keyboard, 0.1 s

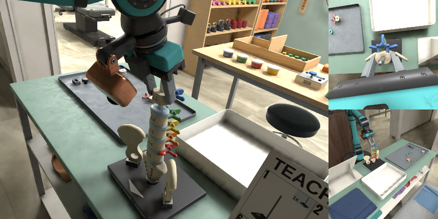R 17 231 447, 26 92 29, 75 0 -66, 41. Camera 1268, 5 52 85, 99 -10 0

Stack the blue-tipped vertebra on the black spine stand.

> f3 x10
